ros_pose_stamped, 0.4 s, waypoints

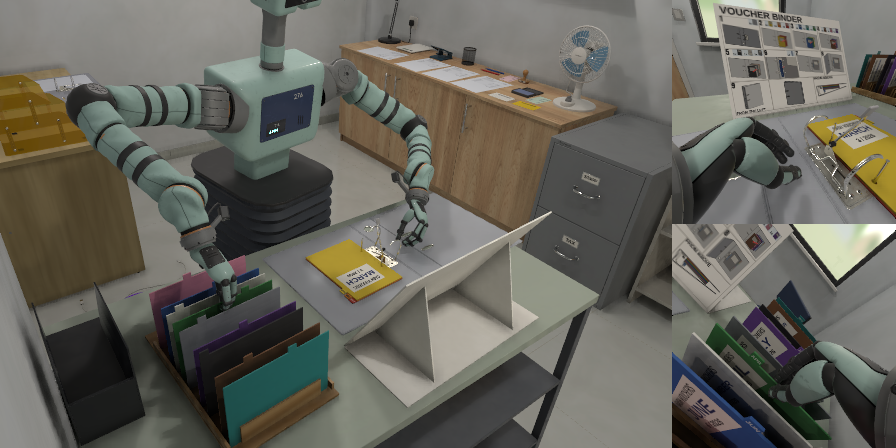R 487 -494 956, 0 0 -100, 99 -11 0, 1, tips 13 32 105, 18 45 105, 3 46 106. L 487 68 838, -12 -70 -70, -99 17 0, 13, tips 13 -26 105, 18 -52 105, 4 -53 105. Base. Camera 1146 -902 1601, -58 62 -53, 72 70 3
right_pose: {position: {x: 0.4866, y: -0.4943, z: 0.9556}, orientation: {x: -0.746, y: -0.666, z: -0.003, w: 0.000}}
right_gripper: {position: 0.0008}
right_thumb: {thumb_x: 0.0129, thumb_y: 0.0322, thumb_z: 0.1050}
right_index: {index_x: 0.0178, index_y: 0.0452, index_z: 0.1054}
right_middle: {middle_x: 0.0033, middle_y: 0.0460, middle_z: 0.1056}
left_pose: {position: {x: 0.4867, y: 0.0679, z: 0.8379}, orientation: {x: 0.595, y: -0.705, z: 0.250, w: 0.295}}
left_gripper: {position: 0.0134}
left_thumb: {thumb_x: 0.0128, thumb_y: -0.0264, thumb_z: 0.1048}
left_index: {index_x: 0.0177, index_y: -0.0522, index_z: 0.1055}
left_middle: {middle_x: 0.0035, middle_y: -0.0526, middle_z: 0.1050}
base: {forward: 0.0000, left: 0.0000, turn_left: 0.000}

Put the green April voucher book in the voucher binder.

right_pose: {position: {x: 0.4861, y: -0.4945, z: 0.9626}, orientation: {x: -0.746, y: -0.666, z: -0.003, w: 0.000}}
right_gripper: {position: 0.0001}
right_thumb: {thumb_x: 0.0148, thumb_y: 0.0524, thumb_z: 0.0967}
right_index: {index_x: 0.0168, index_y: 0.0348, index_z: 0.1005}
right_middle: {middle_x: 0.0038, middle_y: 0.0384, middle_z: 0.1023}
left_pose: {position: {x: 0.4863, y: 0.0681, z: 0.8381}, orientation: {x: 0.595, y: -0.705, z: 0.250, w: 0.295}}
left_gripper: {position: 0.0139}
left_thumb: {thumb_x: 0.0124, thumb_y: -0.0259, thumb_z: 0.1052}
left_index: {index_x: 0.0177, index_y: -0.0524, index_z: 0.1055}
left_middle: {middle_x: 0.0036, middle_y: -0.0527, middle_z: 0.1054}
